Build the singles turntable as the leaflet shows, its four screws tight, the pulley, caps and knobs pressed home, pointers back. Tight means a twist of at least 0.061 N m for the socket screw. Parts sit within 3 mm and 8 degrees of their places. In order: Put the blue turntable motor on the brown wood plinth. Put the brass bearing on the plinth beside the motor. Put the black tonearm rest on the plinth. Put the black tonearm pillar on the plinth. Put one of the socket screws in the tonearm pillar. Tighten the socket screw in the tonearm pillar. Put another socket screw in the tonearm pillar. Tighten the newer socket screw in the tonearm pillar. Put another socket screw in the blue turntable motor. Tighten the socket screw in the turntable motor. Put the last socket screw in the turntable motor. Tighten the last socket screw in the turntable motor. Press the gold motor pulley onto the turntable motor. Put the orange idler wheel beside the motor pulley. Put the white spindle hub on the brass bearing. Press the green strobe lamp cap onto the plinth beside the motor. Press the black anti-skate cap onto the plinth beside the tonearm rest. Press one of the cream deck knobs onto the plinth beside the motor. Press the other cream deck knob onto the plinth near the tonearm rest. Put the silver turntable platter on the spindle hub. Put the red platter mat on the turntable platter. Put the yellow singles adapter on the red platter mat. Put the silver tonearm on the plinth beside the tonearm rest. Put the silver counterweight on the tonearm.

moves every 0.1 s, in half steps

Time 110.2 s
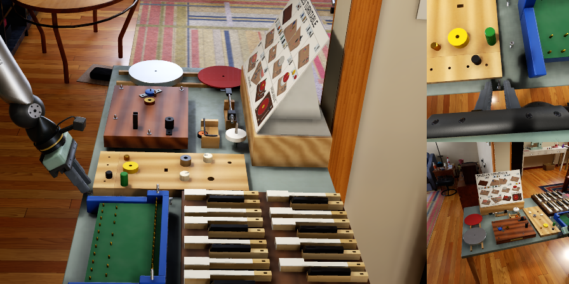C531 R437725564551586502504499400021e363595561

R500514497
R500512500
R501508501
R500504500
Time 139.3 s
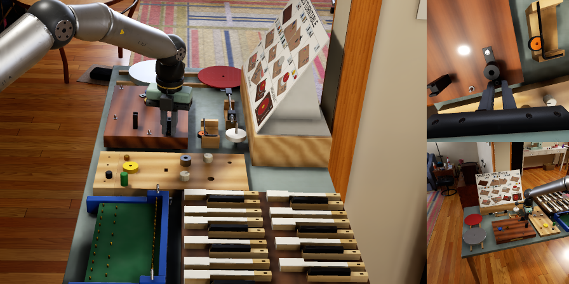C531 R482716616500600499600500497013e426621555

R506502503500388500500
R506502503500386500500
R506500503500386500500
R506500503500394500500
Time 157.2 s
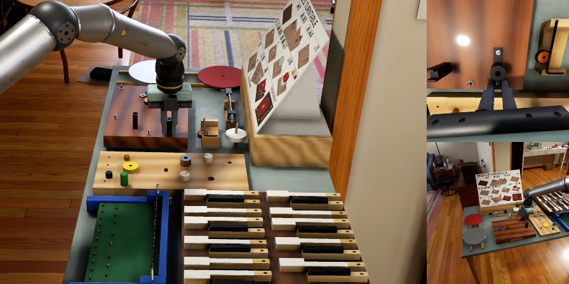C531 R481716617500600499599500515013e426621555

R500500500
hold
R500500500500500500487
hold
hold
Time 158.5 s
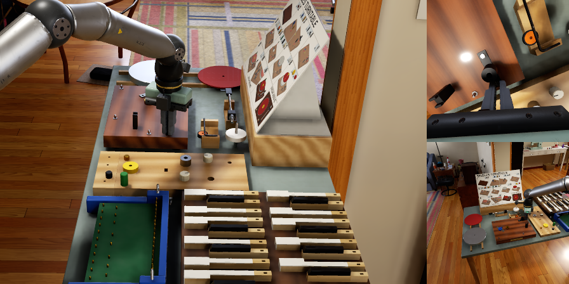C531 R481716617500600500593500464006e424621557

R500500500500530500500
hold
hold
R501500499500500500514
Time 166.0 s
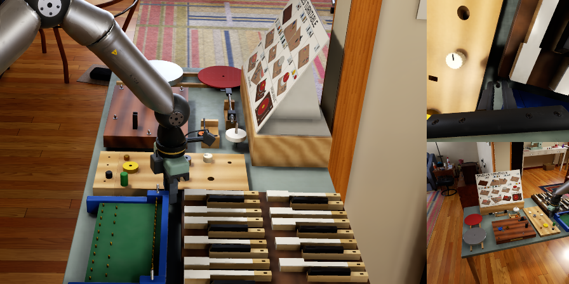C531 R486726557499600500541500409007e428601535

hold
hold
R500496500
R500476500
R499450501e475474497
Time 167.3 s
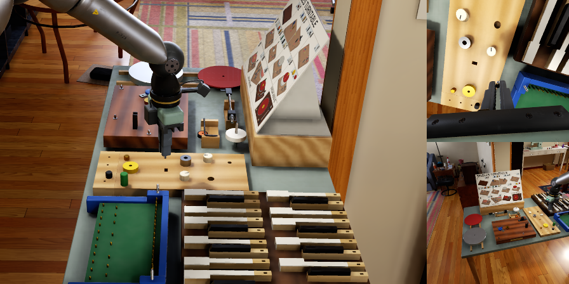C531 R482700567499600500540500409007e415590535

hold
hold
hold
B500503500
B500512500
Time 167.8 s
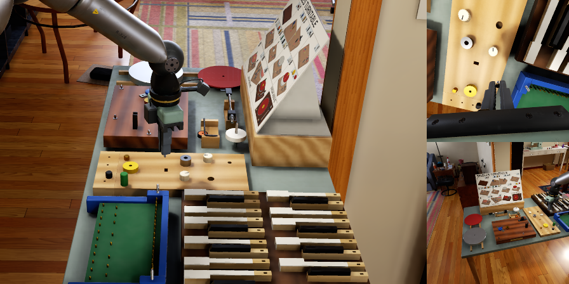C531 R482700568499600500541500409007e415591536

B500524500
B500536500
B500546500
B500554500
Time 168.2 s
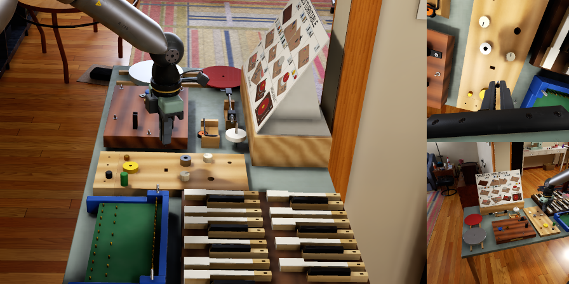C531 R481700583499600500541500409007e414590550

B500559501
B500562501
B500563500
B500562500
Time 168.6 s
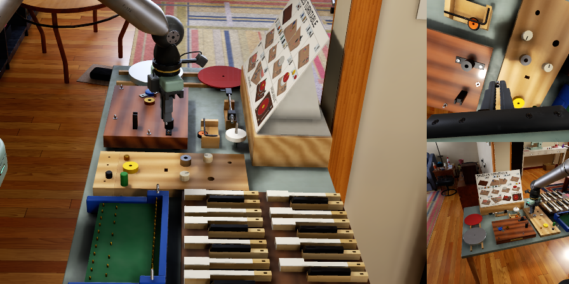C531 R480700610499600500541500409007e413591577

B500558500
B500550500
B500541500
B500531500
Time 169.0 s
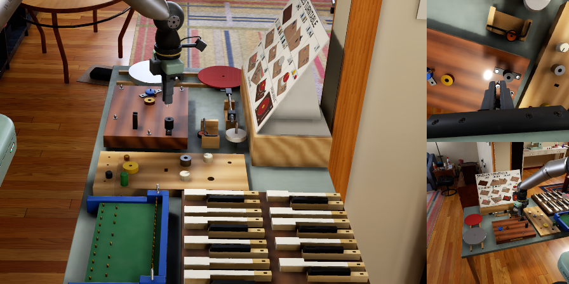C531 R479700633499600500541500409007e412591600

B500520500
hold
hold
hold
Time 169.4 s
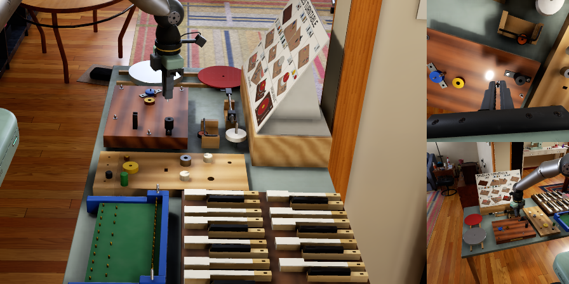C531 R479700638499600500541500409007e412591605

hold
R499500501
hold
hold
hold
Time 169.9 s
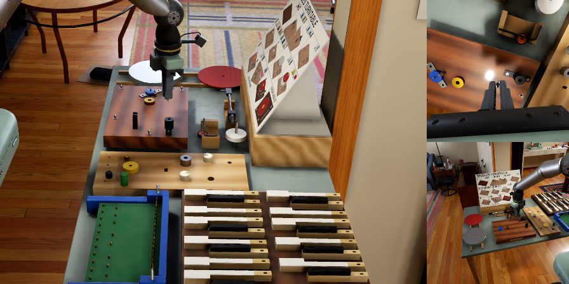C531 R479700638499600500541500409007e412590605

R497486511500498500500
R493474527500494500500
R488484555500488500500
R482502581500484500500
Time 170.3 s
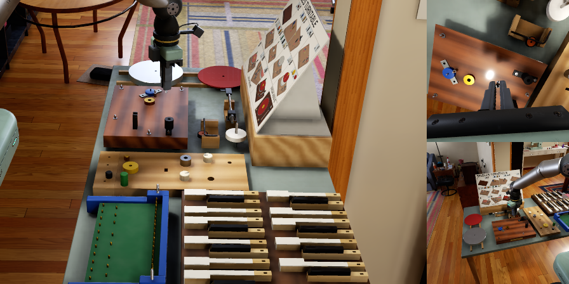C531 R477697647499600500547500411007e410590606

R478514591500480500500
R476518592500478500500
R479524592500478500500
R479530592500478500500
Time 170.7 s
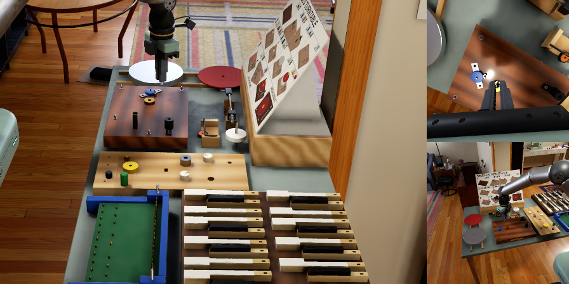C531 R472701667499600499560500420007e411598616

R481536579501480499500
R483540568501484499500
R492536540501490499500
R496528516
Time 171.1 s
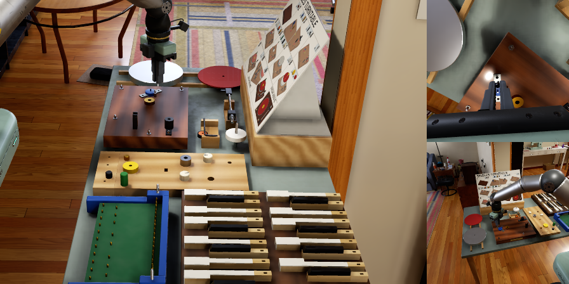C531 R469709679500600499568499427007e412607623

R500516503
R499510501
R500504500
hold
hold
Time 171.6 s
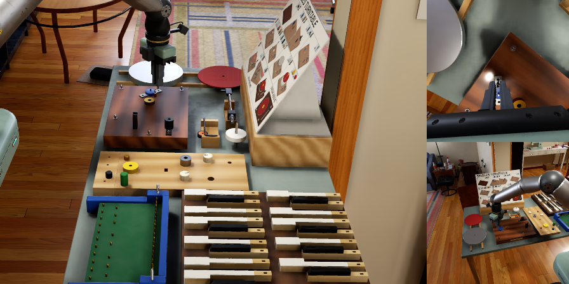C531 R469711679500600500568500427007e412608624

hold
hold
R501500499
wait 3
R500504500501500504500
R499506501504500507500
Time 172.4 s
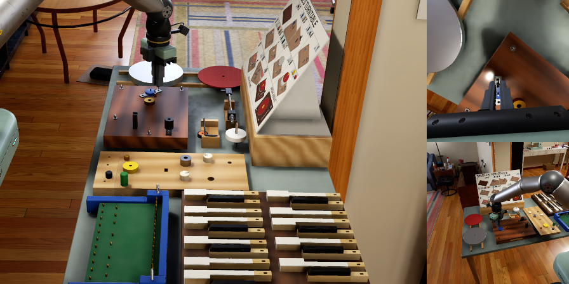C531 R469712679498600501568502427007e413608624

R501506501
R500504500
R500504500
R500504500
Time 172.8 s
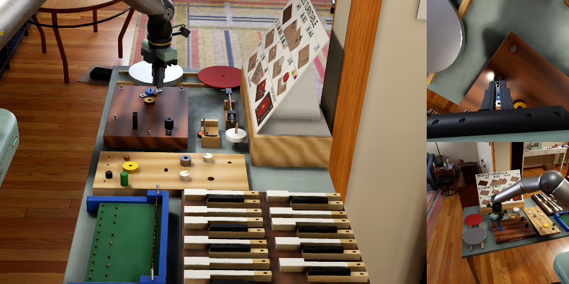C531 R469713679497600502568503427007e414609623

R500506500
R500508500
hold
hold
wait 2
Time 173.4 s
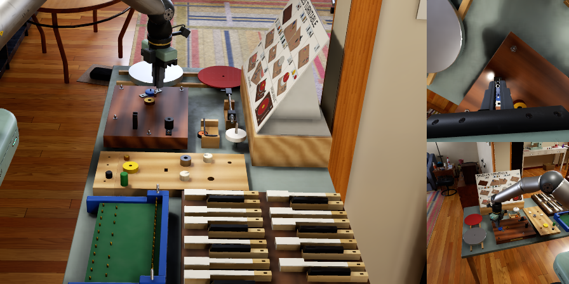C531 R469713679497600502568503427007e415609623

hold
hold
R500504503
hold
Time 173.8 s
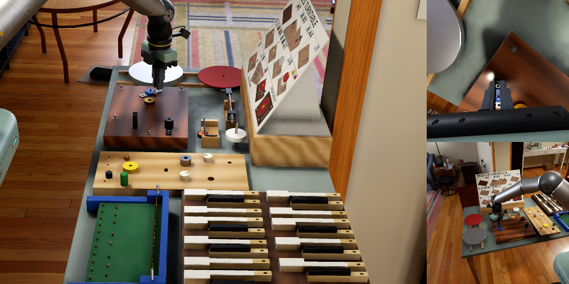C531 R469714679497600502568503427007e415609624

hold
hold
R499506499
R499512499501500501500
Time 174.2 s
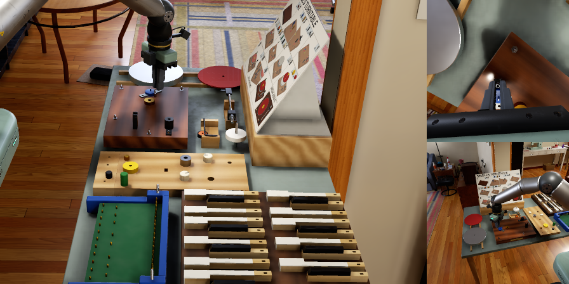C531 R469714679497600502568503427007e415610624

hold
hold
R497502500
hold
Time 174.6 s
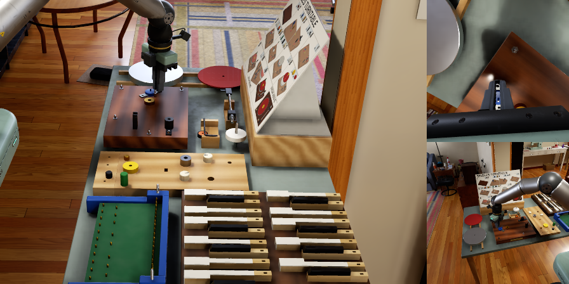C531 R469715679497600502568504427007e415610624

R497502500500500500514
R497502500500500500506
hold
hold
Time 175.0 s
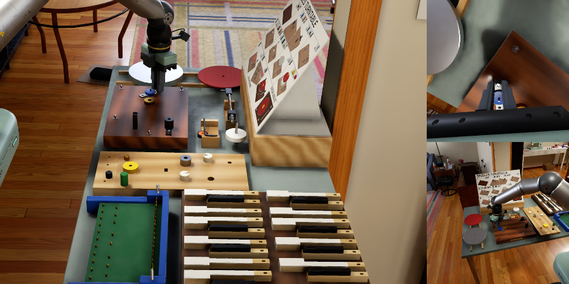C531 R469716679497600502568504427013e415610624

R501500501500492500500
R504500507497452497500
R507500513496410493500e509512503
R504500510497392494500e511506494
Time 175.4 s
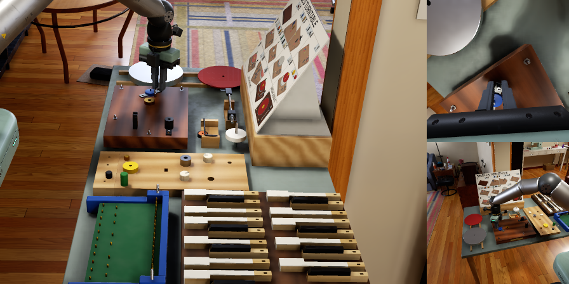C531 R470716681500600500594500465013e416611624

R499500504499398499500e514500486
R497500500500436500500
R497500500500478500500
R500500500
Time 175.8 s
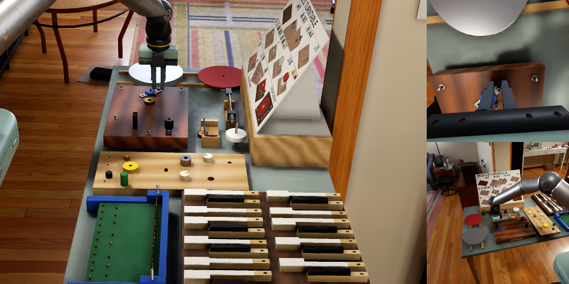C531 R469716681500600499600500503013e419611622

hold
R500500500500508500487
R504500499500550500500
R507500499500594500500
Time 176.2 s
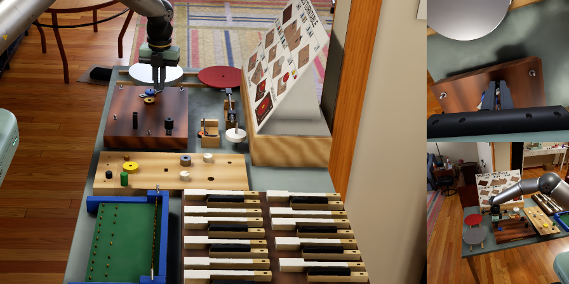C531 R470716681500600499597500477007e418612623

R506500497500614500500
R507500496500616500500
R506500494500616500500
R504500493500616500500
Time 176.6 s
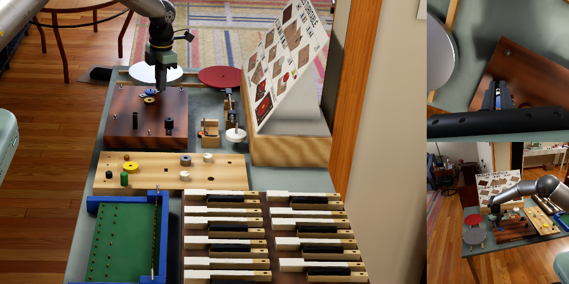C531 R471716680499600500544501410007e414612627

R501500493499616499500
R500500492499608499500
R500500494500568500500
R500500497500524500500
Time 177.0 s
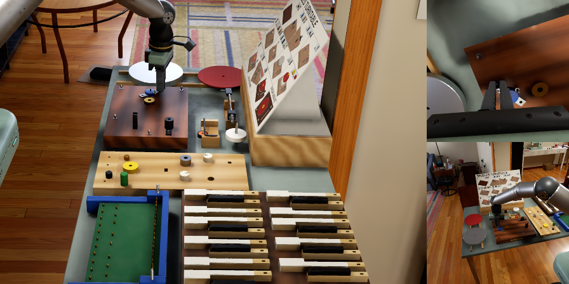C531 R471716679500600501482500402007e409613630

hold
hold
R500500503500450500515e506502497
R500502506500400500506
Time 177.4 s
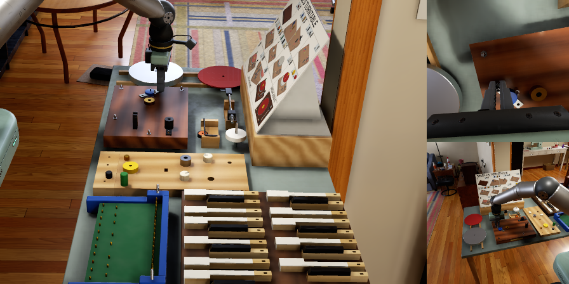C531 R471716680500600500508500400007e410613630

R497502506500384500500
R497502506500384500500
R496502504500384500500
R494498506500382500500
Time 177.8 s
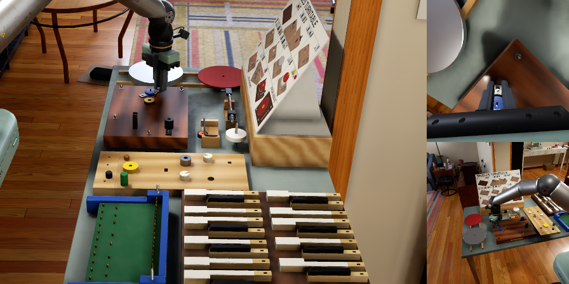C531 R471716681500600500575500434013e415612625

R493498504500382500500
R494500503500392500500
R496500501500434500500
R497500500500476500500
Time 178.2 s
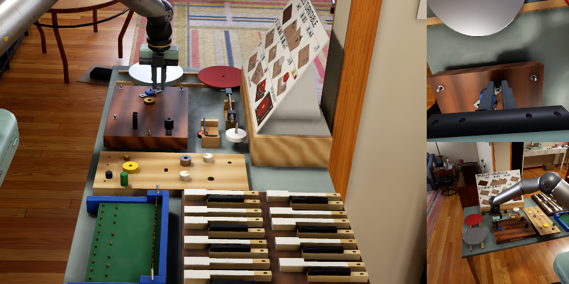C531 R469716681500600500600500503013e419612621

hold
hold
R504500499500550500487
R507502499500600500500
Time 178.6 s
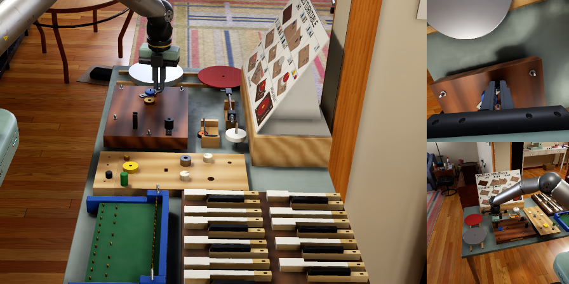C531 R470716681500600500598500478007e419612622

R507502499500616500500e473504527
R507500499500616500500
R507500496499618499500
R506500494499618499500
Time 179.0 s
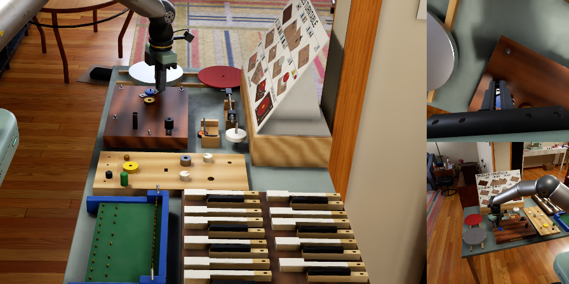C531 R471716680499600500554500416007e413612627

R504500493500616500500
R504500493500608500500
R503500494499568499500
R503500497499524499500
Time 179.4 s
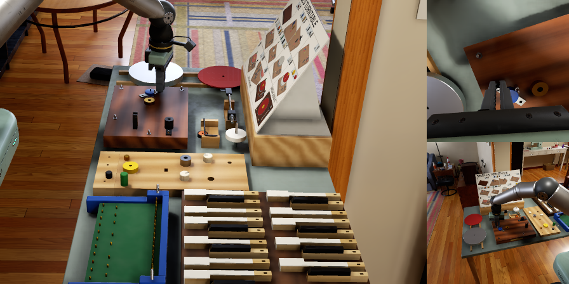C531 R471716679499600500482500402007e409613630

hold
hold
R503500503501450499514
R503500506501400499506
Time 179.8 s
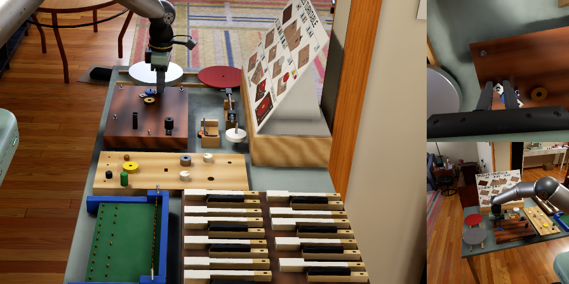C531 R471716679499600500507501400021e410613630

R501500507499384499500
R497500509499384499500
R494500506500384500500e518498484
R493498504500384500500e517496483
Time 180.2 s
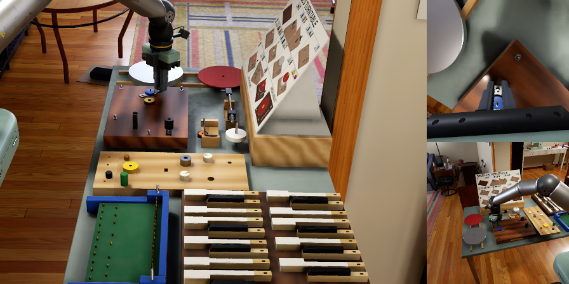C531 R471716681500600500582500443013e415612626

R493500504500382500500e518496482
R494500503500392500500
R496500501500434500500
R497500500500476500500
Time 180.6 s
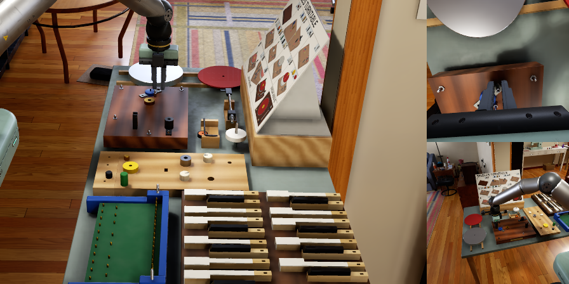C531 R469716682500600500600500501013e418612622

hold
hold
R504500499500552500487
R506500497500600500500
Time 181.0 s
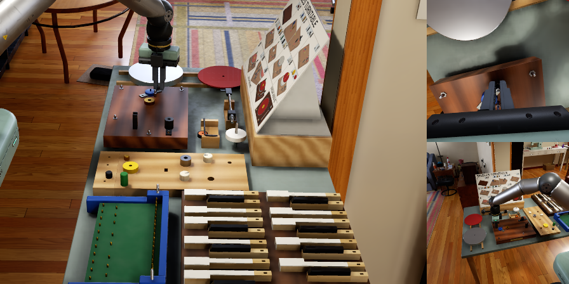C531 R470716681500600500597500477007e418612623

R506500497500616500500
R504500496500616500500
R504500493500616500500
R503500491500616500500
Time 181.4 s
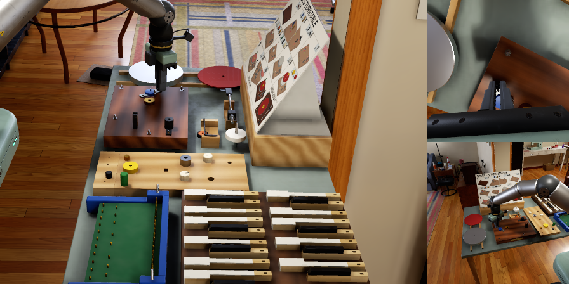C531 R471716680500600500544500410007e413612627

R500500492500618500500
R499500493499608501500
R499500496499566501500
R499500499500524500500
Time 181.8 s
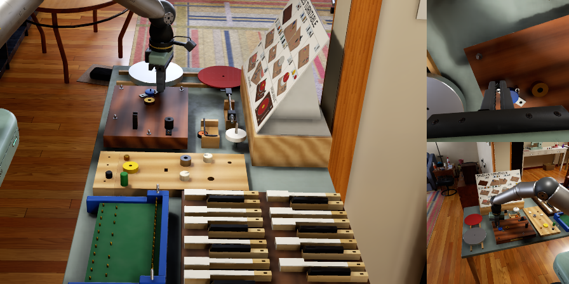C531 R471716679500600500482500402007e409613630

R499500499
hold
R499500499500490500515e497502503
R499500501500450500505e506500497
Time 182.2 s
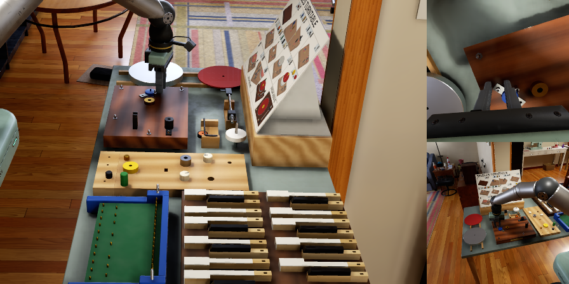C531 R471716679500600500489500401022e409613630

R500500506500406500500
R500500508500386500500
R496500507500382500500
R494500506500382500500
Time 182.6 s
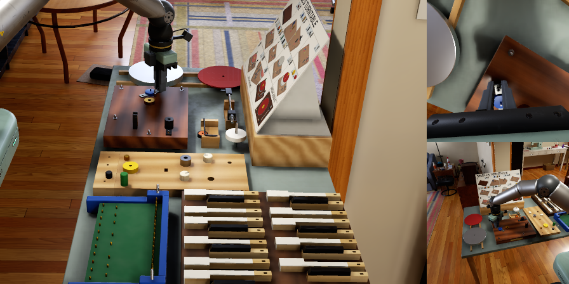C531 R470716681500600500568500427012e414612627

R496500504500384500500
R496500504500384500500
R494500503500392500500
R496500501500434500500
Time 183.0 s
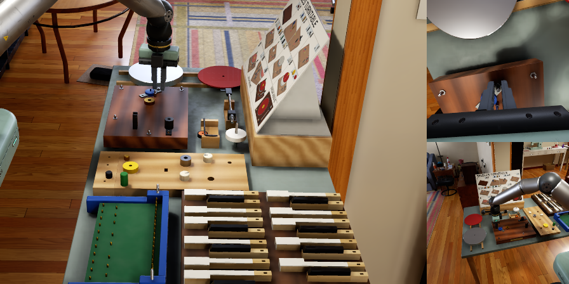C531 R469716681500600500600500499012e419612622

R497500500500478500500
hold
hold
R504500499500550500488
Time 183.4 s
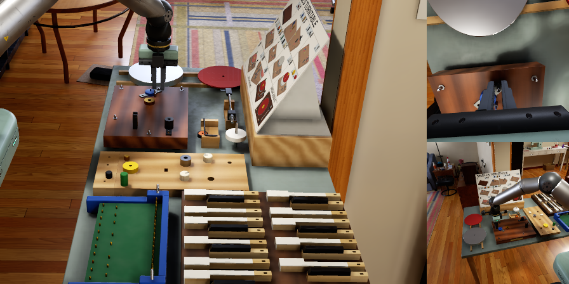C531 R469716681500600500600500498012e419611621

R507500499500598500500
R507500499500616500500e473506527
R507500496500618500500
R504500496500616500500
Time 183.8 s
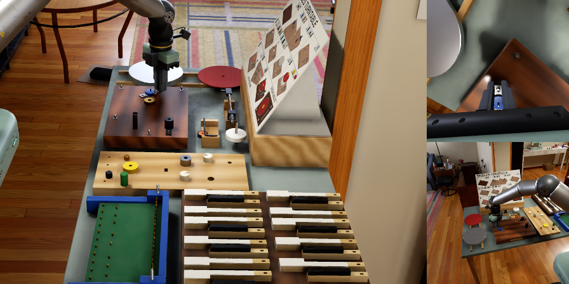C531 R471716681500600500562500422009e414612626

R506500494500616500500
R503500494500616500500
R501500493500608500500
R501498496500568500500
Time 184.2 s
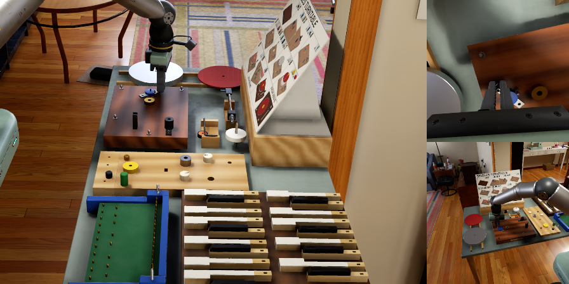C531 R471716679499600500492500400007e410613630

hold
hold
hold
R500498503500450500515
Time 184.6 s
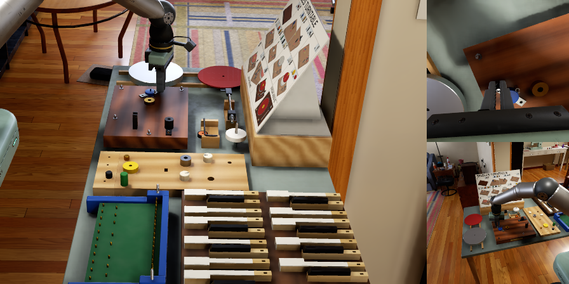C531 R471716679499600500487500401009e409613630

R500500506500402500505
R499500507500386500500
R496500507500384500500e518496484
R494500506500382500500e518496484
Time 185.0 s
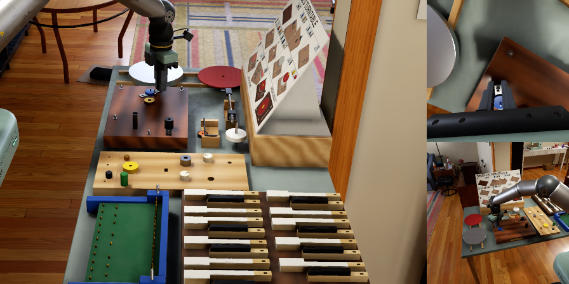C531 R471716681500600500568500426012e414612627

R494500506500382500500e521496481
R494500503500384500500e523498480
R494500500500392500500
R496500499500434500500
